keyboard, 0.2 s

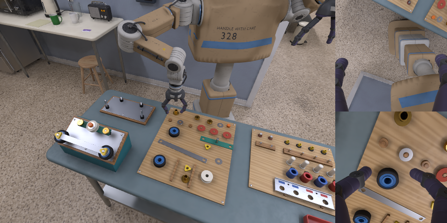R 37 664 659, 0 100 0, 100 0 8, 57, tips 0 -37 146, 0 36 147. L 574 312 702, 0 100 0, -99 0 -11, 126, tips 0 75 146, 0 -74 147. Base. Camera 1653, 0 71 70, 100 0 0

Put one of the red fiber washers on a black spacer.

R> d37 f3 s9 q3
